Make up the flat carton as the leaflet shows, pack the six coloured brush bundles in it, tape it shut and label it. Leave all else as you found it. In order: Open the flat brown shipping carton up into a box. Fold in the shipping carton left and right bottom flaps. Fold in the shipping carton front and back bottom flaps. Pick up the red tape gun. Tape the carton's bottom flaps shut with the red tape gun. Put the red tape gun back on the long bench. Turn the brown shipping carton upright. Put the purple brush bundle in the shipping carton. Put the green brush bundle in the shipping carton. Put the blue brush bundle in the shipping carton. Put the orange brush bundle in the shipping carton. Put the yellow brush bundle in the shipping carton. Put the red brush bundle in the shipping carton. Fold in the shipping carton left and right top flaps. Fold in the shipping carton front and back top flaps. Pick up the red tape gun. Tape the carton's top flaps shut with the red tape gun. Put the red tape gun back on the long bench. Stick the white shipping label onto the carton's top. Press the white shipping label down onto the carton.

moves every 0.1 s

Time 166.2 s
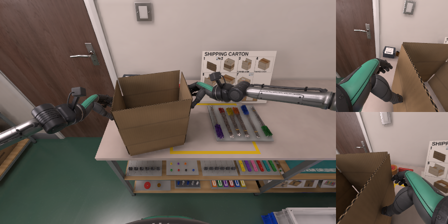C547 R521600366430571499490491599083t514497624i521596625m504596625r488596622l473595607e609538283 L447598349562572531537508407084t515503624i521404625m504404625r487403622l472403606e378557242 E500545

R498495496514500506500 L504495497516500501500
R498495497515500506500 L505495497516500501500
R499495497515500505500 L505496497516499501500t509497501
R499495498515500505500t508500501 L505496497516499501500e513532480
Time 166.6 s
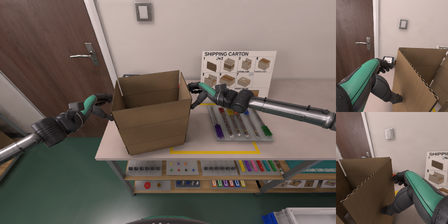C547 R521597364426566512490471595083t513498624i520596625m504596625r488596622l473595607e613549276 L448596348561565545535529411083t514502624i521404625m504404625r487403622l472403606e380561235 E500545

R499495498515500506500t508500500 L505496497516499501500
R500496497514500506500 L505497497515498501500
R499497498510501504500t509500500 L504499498510498501500t510499500
L503500500
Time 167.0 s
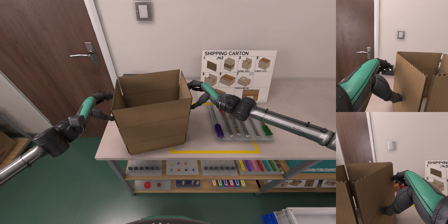C547 R522595364422559522492456589083t514498624i521596625m504596625r488596622l473595607e614560269 L448594347559559555533544417082t515501625i521404625m504404625r487403622l472403606e385571228 E500545

hold
Rt509500500 Lt509500500
L503500500501499498500
R497500499503499502500t510501500 L504499499505500499500t509500500
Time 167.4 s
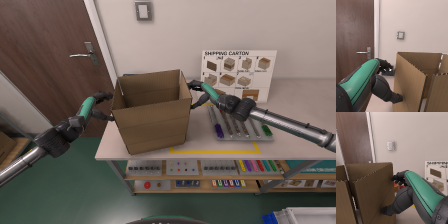C547 R522595364422558523492455589084t514497624i521596626m504596625r488596622l473595607e614561268 L448594347559558556533545417083t515502624i521404625m504404625r487403622l472403606e385572227 E500545

R498499499506498503500 L504497497510501499500
R497498498507497504500 L503497496513502499500
R496498498507497504500 L503497496513501499500
R496498497507497504500e497509498 L503498496513501500500
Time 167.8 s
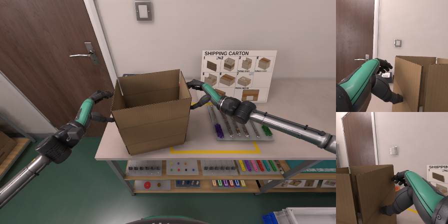C547 R522594363419553524490446584083t516498624i521596625m504596625r488596622l473595607e614561268 L448592345561549563530559425084t515503624i521404625m504404625r487403622l472403606e393581220 E500545

R497498497507497504500 L504498496513502500500
R496497497508497504500 L504498496513502499500
R495497497508497503500t507500501 L504498497514502499500
R495498497507496503500 L504499498513502500500t507500501
